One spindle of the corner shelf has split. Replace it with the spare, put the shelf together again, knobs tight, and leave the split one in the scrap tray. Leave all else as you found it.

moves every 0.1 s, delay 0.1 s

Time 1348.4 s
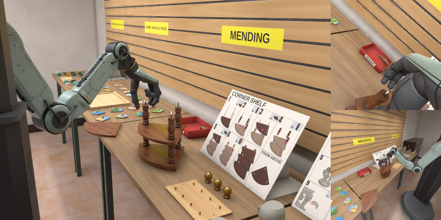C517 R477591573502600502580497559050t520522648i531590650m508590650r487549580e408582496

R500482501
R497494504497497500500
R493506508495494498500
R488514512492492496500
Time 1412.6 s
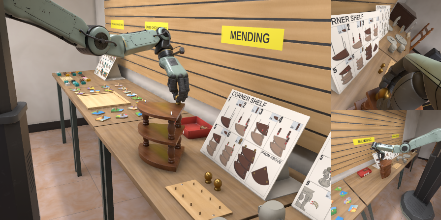C517 R512584566501600500541499409020t519537648i531575650m508576650r486551568e438523528

R501500500500506501500t503512497
Rt503514496i499492498m500492497
R500500500
hold
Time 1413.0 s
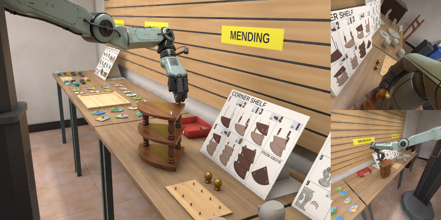C517 R512584566501600500532500405020t519537648i531575650m508575650r486551568e441514531

Rt503511497i499494498m500494498
Rt501504499i499498499m500498499
Rt500499500i500501500m499500500
Rm500501500
Rt500499500i500501500m500501500
Rt500499500i500501500
Rt500497500i500503500m500502500
Rt500494500i500506500m500507500r500499503
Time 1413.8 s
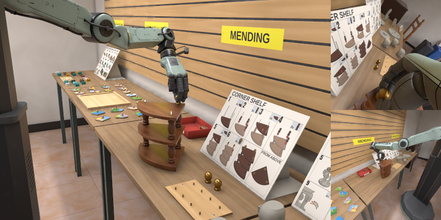C517 R512584566500600500532500405024t519534648i531577650m508578650r486551568e441514531

Rt500491500i500509500m500512499r500499506
Rt500492500i500508500m500509500r500497508
Rm500504500r500498507
Rr500499505
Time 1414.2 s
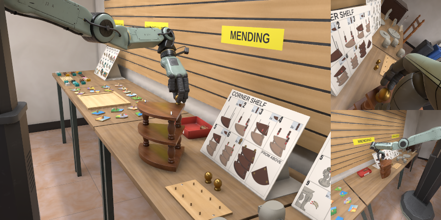C517 R512584566500600500532500405043t519526648i531587650m508589650r487549575e441514531

Rr500500503
R500500499r500500502
R500500498
R500499498500494500500
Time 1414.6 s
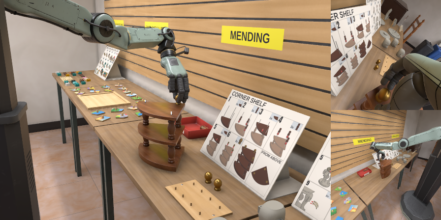C517 R512584566500600500532500405045t519524648i531588650m508588650r487548579e441515531

R500499499500488500500
R499500500500484500500
R500500500500481500500
R500501500500478500500
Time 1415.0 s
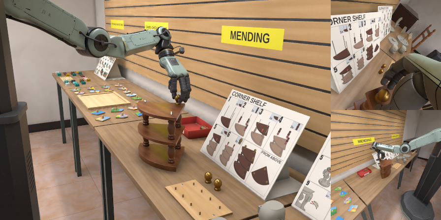C517 R512584566500600500550500413045t519524648i531588650m508588650r487548579e437526527

R500501499500476499500
R499500499500472499500
R499500500500468500500
R500500500501466500500
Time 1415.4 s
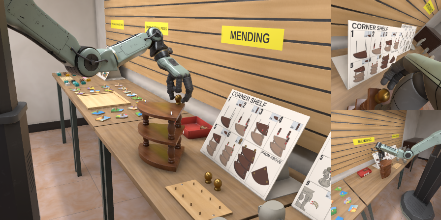C517 R512584566500600500580500441045t519524648i531588650m508588650r487548579e430541519

R500500500501465500500
R500500500500464500500
R501501500500464500500
R500501500501464500500
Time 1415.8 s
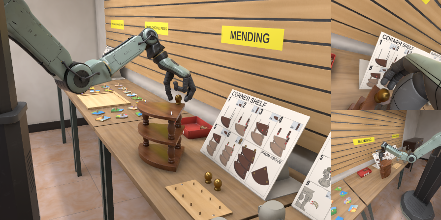C517 R512584566500600499600500492045t519524648i531588650m508588650r487548579e424552508

R500500500501464500500
R500500500501464500500
R500501500501465500500
R500501500501465501500
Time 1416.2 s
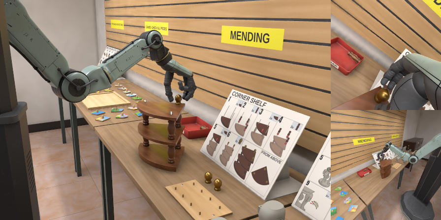C517 R512584566501600499589500546045t519524648i531588650m508588650r486548579e424557499

R500500500501465501500
R500500500501465501500
R500500500501464501500
R500500500501464501500
